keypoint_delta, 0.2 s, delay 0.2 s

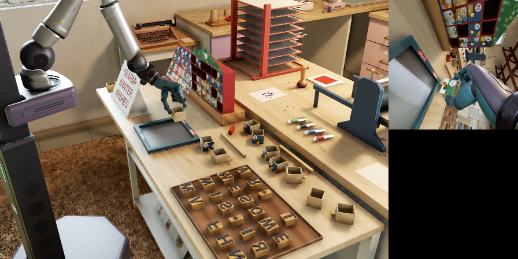R -87 673 1370, 22 73 -65, 95 0 32, 25, tips 15 19 124, 15 73 125, 6 45 63, -10 43 56, -22 42 51. Base. Camera 788, -1 49 87, 100 3 0

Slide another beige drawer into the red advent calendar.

R460502540567500522529500530t501511498i501489498m500500500r500500500l500500500 B500500500
